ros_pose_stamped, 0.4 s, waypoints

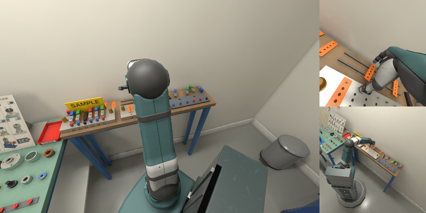R 519 -306 64, 5 7 -100, 74 -68 -1, 54, tips 15 0 124, 15 94 125, 6 43 74. Base. Head -53 44. Camera -10 107 600, 43 -57 -69, -80 -60 0
pose: {position: {x: 0.5186, y: -0.3060, z: 0.0643}, orientation: {x: -0.915, y: -0.401, z: -0.039, w: 0.023}}
gripper: {position: 0.0542}
thumb: {thumb_x: 0.0149, thumb_y: -0.0005, thumb_z: 0.1242}
index: {index_x: 0.0146, index_y: 0.0939, index_z: 0.1252}
middle: {middle_x: 0.0061, middle_y: 0.0435, middle_z: 0.0739}
base: {forward: 0.0000, left: 0.0000, turn_left: 0.000}
head: {pan: -0.924, tilt: 0.768}

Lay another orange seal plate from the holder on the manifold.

pose: {position: {x: 0.5312, y: -0.3431, z: 0.0429}, orientation: {x: -0.924, y: -0.380, z: -0.045, w: 0.020}}
thumb: {thumb_x: 0.0149, thumb_y: -0.0014, thumb_z: 0.1242}
middle: {middle_x: 0.0061, middle_y: 0.0436, middle_z: 0.0733}
base: {forward: 0.0003, left: 0.0000, turn_left: 0.000}
head: {pan: -0.911, tilt: 0.763}
